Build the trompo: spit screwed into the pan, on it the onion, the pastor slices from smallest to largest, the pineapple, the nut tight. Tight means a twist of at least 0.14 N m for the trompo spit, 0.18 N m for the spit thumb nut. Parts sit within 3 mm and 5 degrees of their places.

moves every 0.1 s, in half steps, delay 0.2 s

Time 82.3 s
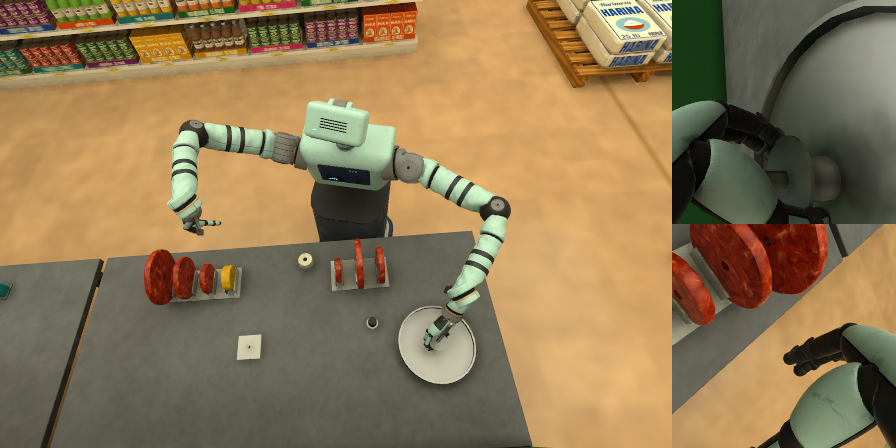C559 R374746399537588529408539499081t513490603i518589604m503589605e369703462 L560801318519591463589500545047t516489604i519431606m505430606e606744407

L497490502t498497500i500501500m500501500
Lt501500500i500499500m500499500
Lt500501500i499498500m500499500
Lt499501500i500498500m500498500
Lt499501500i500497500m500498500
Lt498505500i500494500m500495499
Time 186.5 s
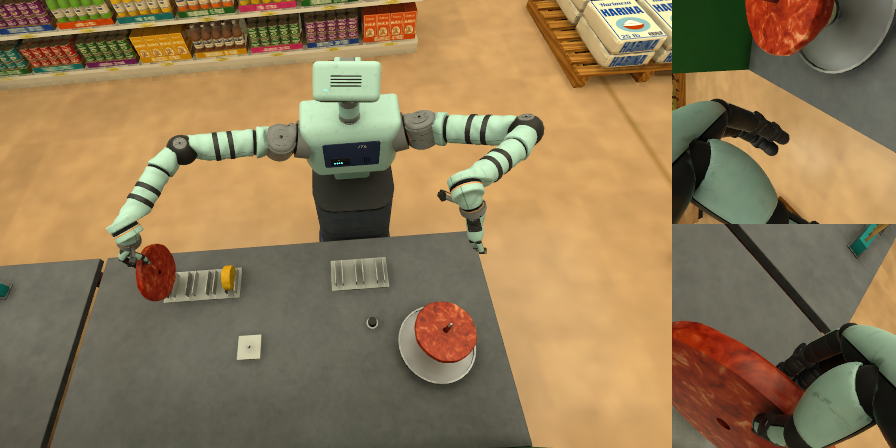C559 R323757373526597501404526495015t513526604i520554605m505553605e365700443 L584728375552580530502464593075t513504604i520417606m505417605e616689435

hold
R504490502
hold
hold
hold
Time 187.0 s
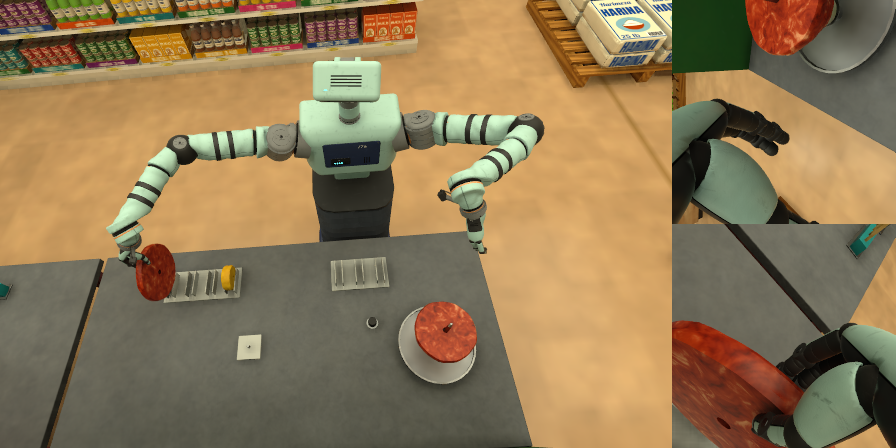C559 R323757373526597501404526495015t513526604i520554605m505553605e365700443 L585728375552580530502464593075t513504604i520417606m505417605e617689435

R514490495500500493500
R527488486500504483500
R548484471501508470500
R568480461500508458500
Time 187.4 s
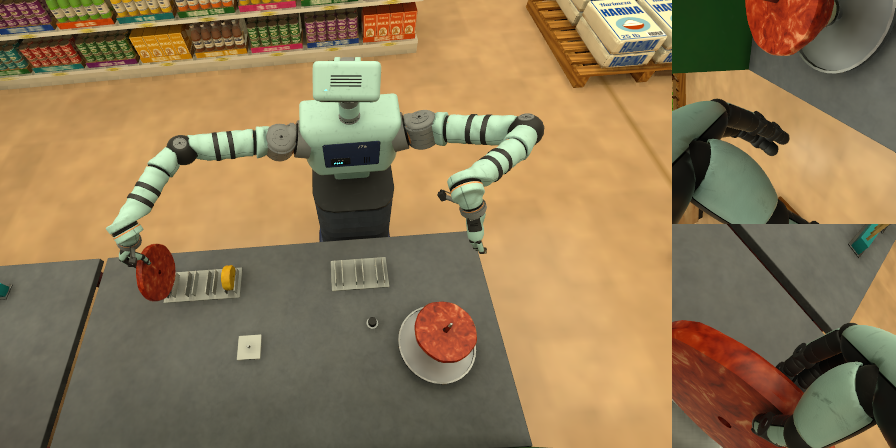C559 R324757372528596501404528495015t513526604i520554605m504553605e365700442 L584728375552580530502464593075t513504604i520417606m505417605e616689435

R581480456500508454500
R589482460500510454500t501523492m500486493
R593482465499508457500
R595482468499508460500
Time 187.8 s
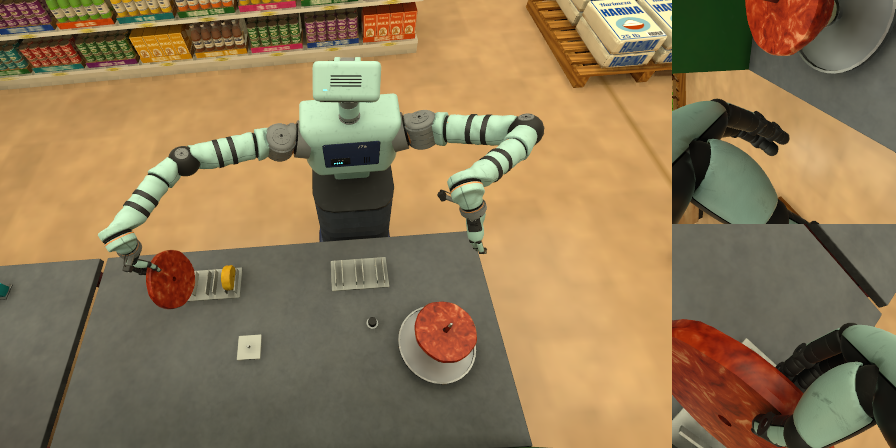C559 R338754364554584499416554501015t513525604i520554605m504553605e368703432 L584728375552580530502464593075t513504604i520417606m505417605e616689435

R597484472498508462500
R599486475497506463500
R601488477495506465500
R602488478496506466500
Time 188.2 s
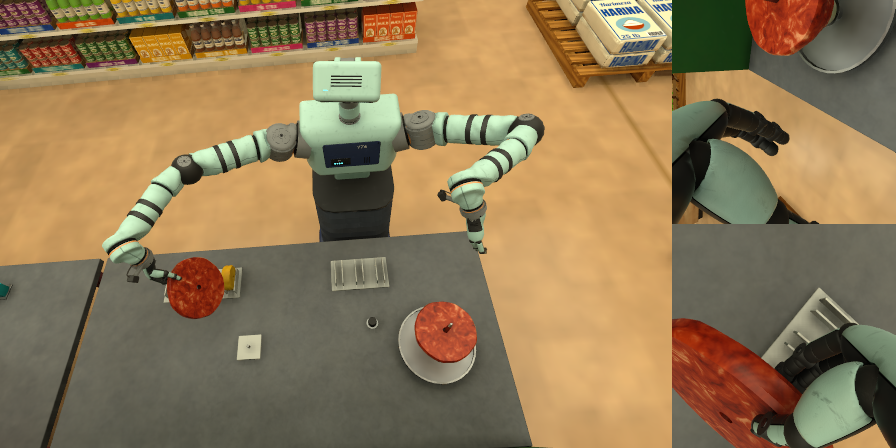C559 R359751355576564494436577505016t513525605i520554605m505553605e370704427 L585728375552580530502464593075t513504604i520417606m505417605e617689435

R601488481497506468500t500523491
R602488483497506471500
R602490483495504472500
R602490485495504472500e502514492
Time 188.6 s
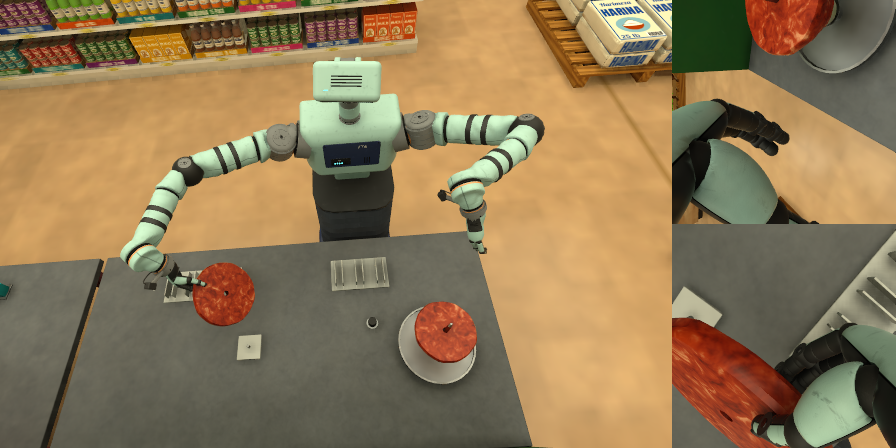C559 R382749349589544489456590506016t513525605i520554605m505554605e370707427 L585728375552580530502464593075t513504604i520417606m505417605e616689435

R603490487496506473500e503510491
R605490486496504473500
R605490486496504473500
R604490489496504476500
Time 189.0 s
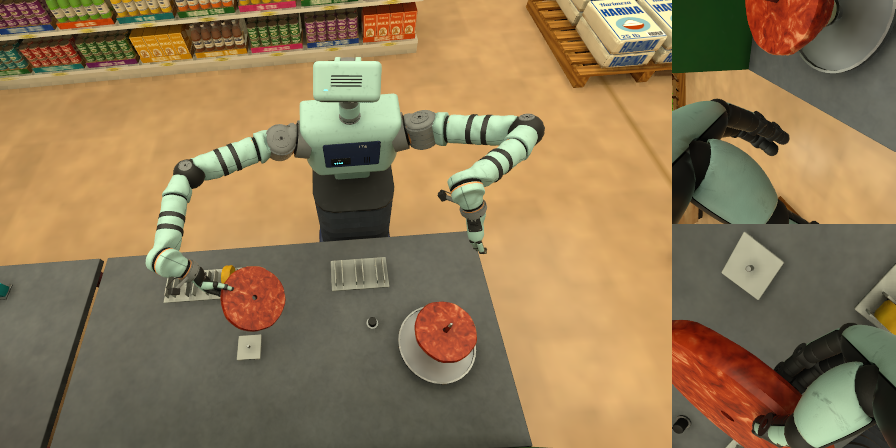C559 R405748344595526485474597504016t512525605i520554605m505554605e370709426 L585728375552580530502464593075t513504604i520417606m505417605e616688435

R604490489496504476500
R606492488496504476500
R604492489495504479500m499484492
R605490490495504479500
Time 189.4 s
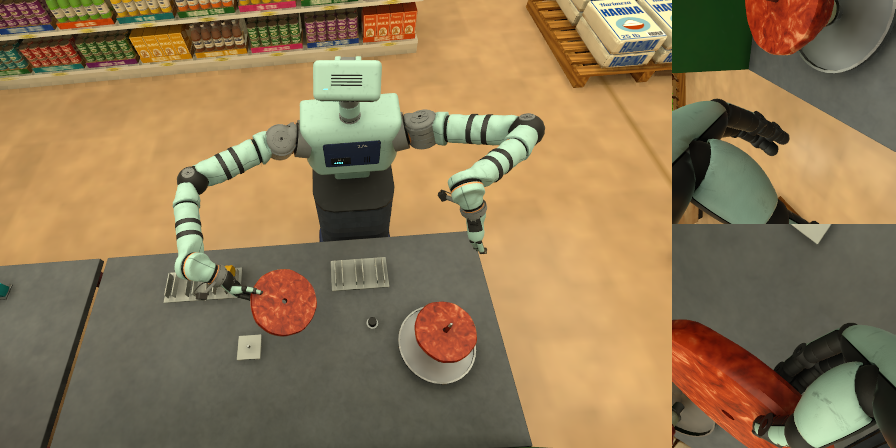C559 R428746340598509482491600502016t512525605i520554605m505554605e372714422 L585728375552580530502464593075t513504604i520417606m505417605e616688435

R606490492495504479500
R605492490494504480500e529528465
R605492490495504482500
R606492492495502482500
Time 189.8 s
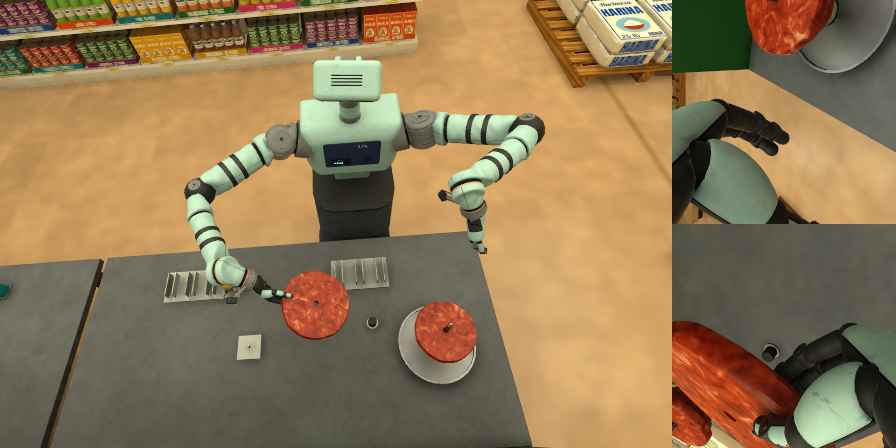C559 R451745337598495480505600500016t512525605i520554605m504554605e377720415 L585728375552580530502464593075t513504604i520417606m505417605e616688435

R606492492495502482500
R605492493496504483500
R605492493497504485500
R606490492497504485500
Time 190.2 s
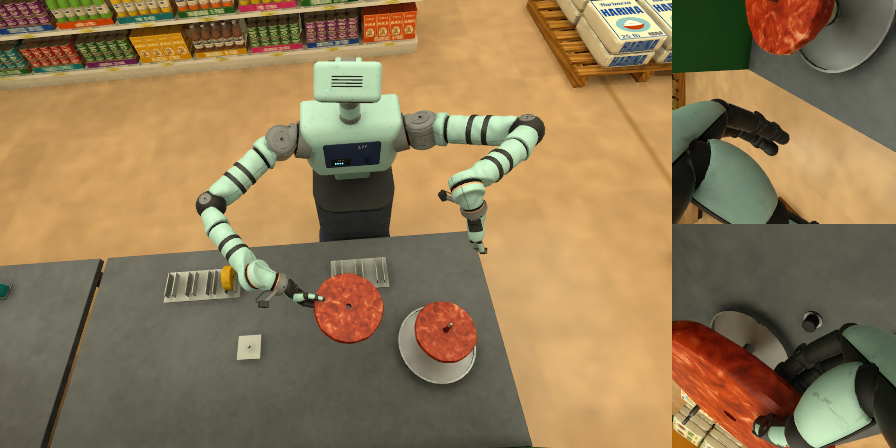C559 R474744334596483478517599496016t512525605i520554605m504554605e386726406 L585728375552580530502464593075t513504604i520417606m505417605e616689435

R606492492495504486500
R604492492495504486500
R604490492496504488500
R604490492498504490500
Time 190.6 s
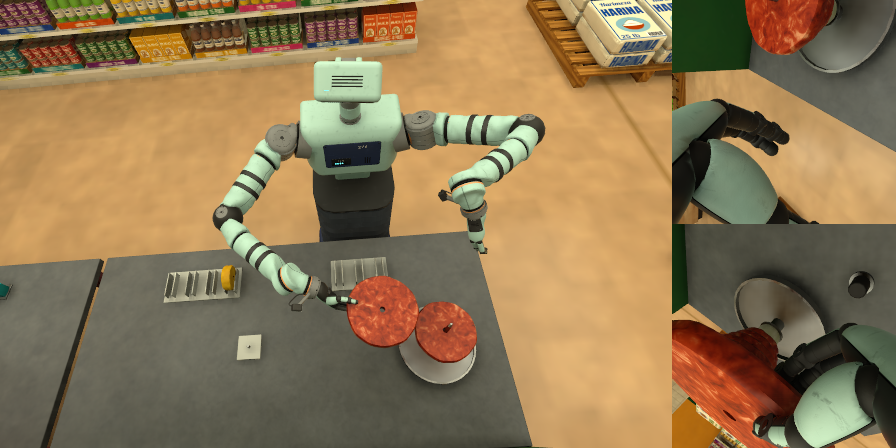C559 R498744331594474477525597494016t512525605i520554605m504554605e400730397 L585728375552580530502464593075t513504604i520417606m505417605e617689435

R604490492497504492500
R602490490497504495500
R599490488498504497500
R589490487500504500500
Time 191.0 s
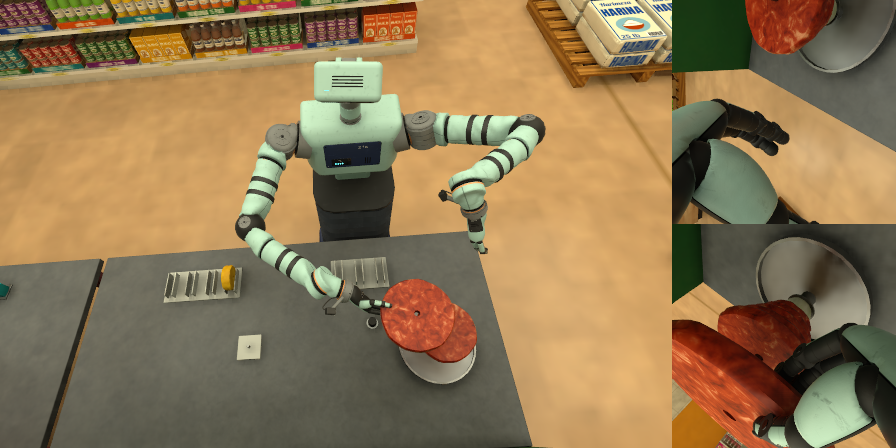C559 R521743327592469475530595492016t512525605i520554605m504554605e418732390 L585728375552580530502464593075t513504604i520417606m505417605e617689435

R565490492501504502500
R538490495498504501500
R516490499
R502492503499502498500
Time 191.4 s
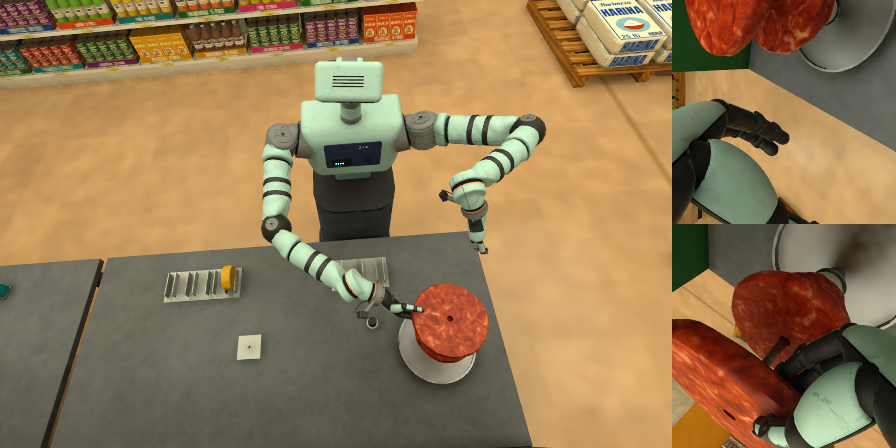C559 R540742324592470473529595493016t512525605i520554605m504554605e438729387 L585728375552580530502464593075t513504604i520417606m505417605e617689435

hold
hold
hold
R498492504499500496500
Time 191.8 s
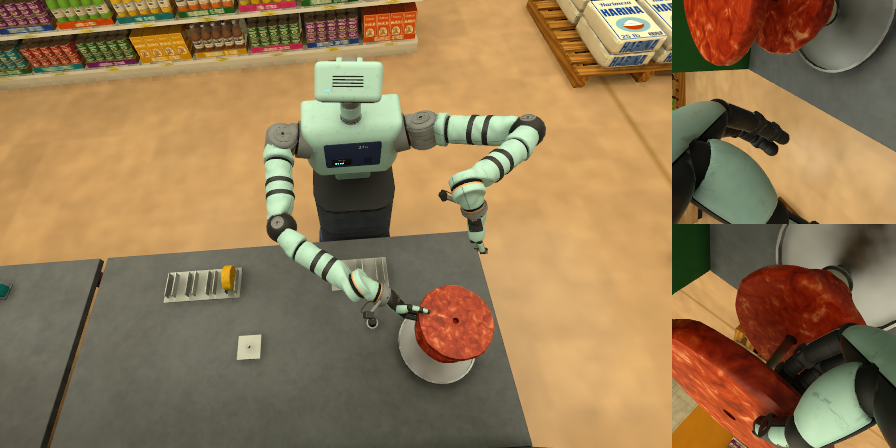C559 R542742323592471472527596492016t512525605i520554605m504554605e441728387 L585728375552580530502464593075t513504604i520417606m505417605e616688435

R498496504498500494500
R497500507497500495500
R496506508
R495516506495500496500
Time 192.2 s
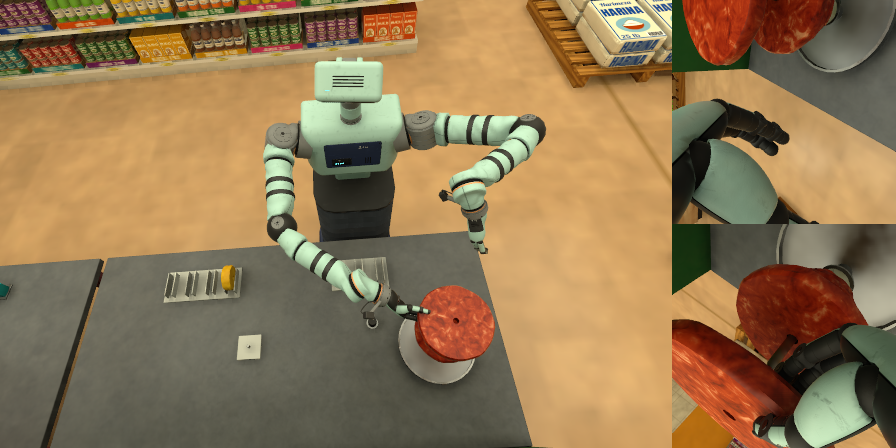C559 R542742323591471472528596492016t512525605i520554605m504554605e441729387 L585728375552580530502464593075t513504604i520417606m505417605e617689435

R496522505
R499524506
R499526506
R497526507
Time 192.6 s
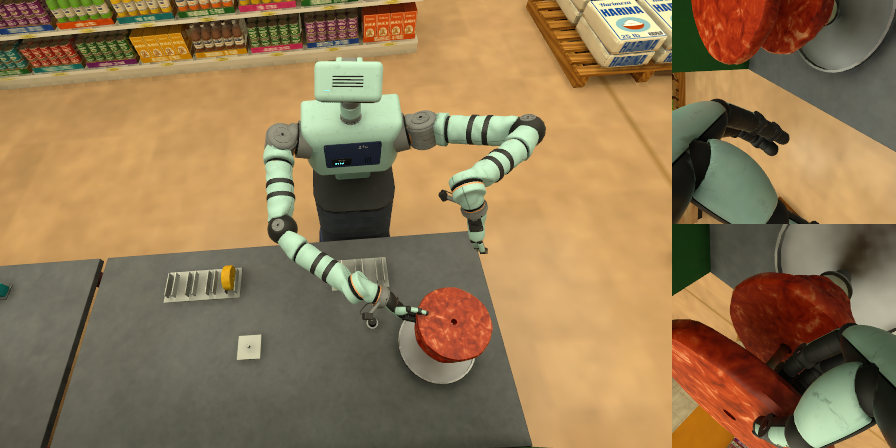C559 R542747323591470473529595490016t512525605i520554605m504554605e441733388 L585728375552580530502464593075t513504604i520417606m505417605e616689435

R496524505
R498518504
R497514507
R499514506t503524490m501487495
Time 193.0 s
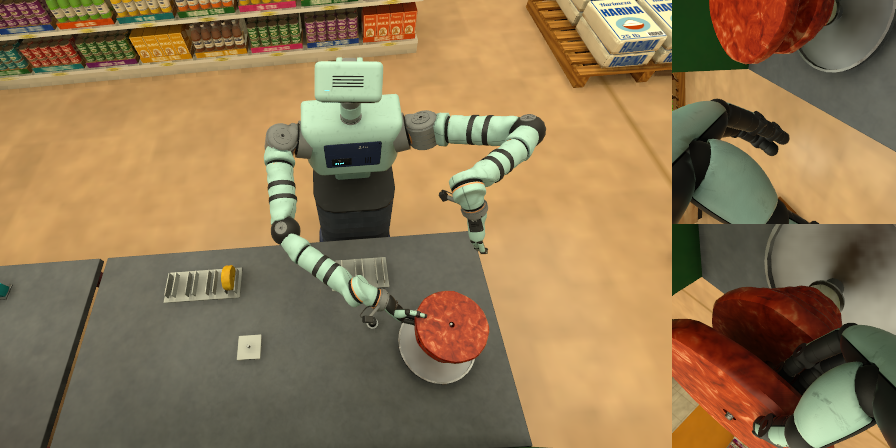C559 R542754323591469473529595490015t512526604i520554605m504554605e442737389 L585728375552580530502464593075t513504604i520417606m505417605e617689435

R497512502499500498500t503521491i499492497m501491496
R497506502t501509497i500501500m501501499
R496498501t499494500i500510501m500511500
R495494503t499489501i500513501m500514501
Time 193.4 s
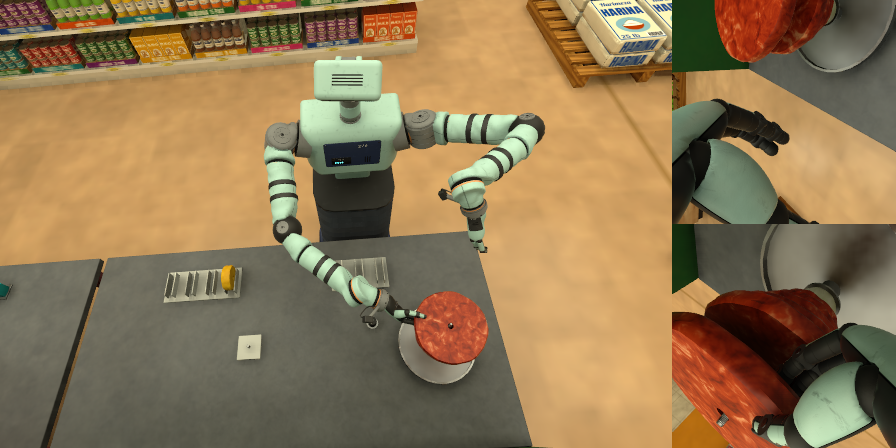C559 R542756324592471473528596490011t514526604i520551604m505549605e443738390 L585728376552580530502464593075t513504604i520417606m505417605e616689435

R492494506t498488500i500512500m501515501
R487500506t498491500m501514501
R483506507t499497500i500502500m501513500
R478512508i500499500m500512499
